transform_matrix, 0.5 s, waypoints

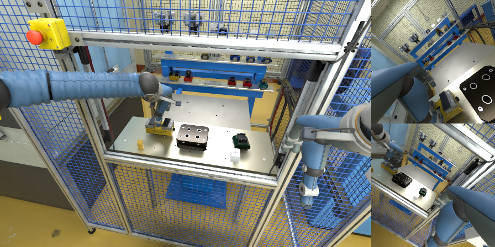R 507 -208 1190, 0 0 -100, 100 0 0, 154, tips 26 -17 196, 37 167 198, 7 168 200, -22 168 194. L 876 295 1053, 16 17 -97, -99 -1 -16, 93, tips 26 -15 199, 41 -131 200, 11 -136 200, -18 -65 105. Camera 107 18 1606, 78 16 -60, 20 -98 0
right matrix: -0.001 1.000 -0.003 0.507 1.000 0.001 0.000 -0.208 0.000 -0.003 -1.000 1.190; gripper: 0.154; thumb: 0.026 -0.017 0.196; index: 0.037 0.167 0.198; middle: 0.007 0.168 0.200; ring: -0.022 0.168 0.194
left matrix: 0.042 -0.986 0.159 0.876 -0.986 -0.014 0.169 0.295 -0.164 -0.164 -0.973 1.053; gripper: 0.093; thumb: 0.026 -0.015 0.199; index: 0.041 -0.131 0.200; middle: 0.011 -0.136 0.200; ring: -0.018 -0.065 0.105

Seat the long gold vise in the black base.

right matrix: -0.001 1.000 -0.001 0.507 1.000 0.001 -0.002 -0.207 -0.002 -0.001 -1.000 1.190; index: 0.037 0.167 0.199
left matrix: 0.010 -0.979 0.202 0.874 -1.000 -0.009 0.004 0.308 -0.002 -0.202 -0.979 1.053; gripper: 0.102; thumb: 0.026 -0.011 0.198; index: 0.041 -0.139 0.200; middle: 0.011 -0.138 0.200; ring: -0.018 -0.065 0.107
